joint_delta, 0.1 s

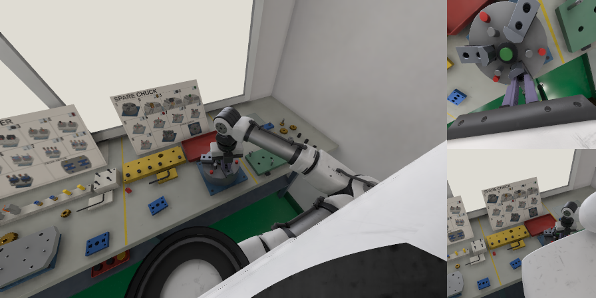R joints 97 87 -82 130 93 -98 51, 548 -196 975, 0 0 -100, -31 -95 0, 13. Torso joints 682. Base. Head -26 49. Camera 240 -34 1471, 60 -29 -75, -44 -90 0

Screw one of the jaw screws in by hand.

R499500500500500500521487 B500500500
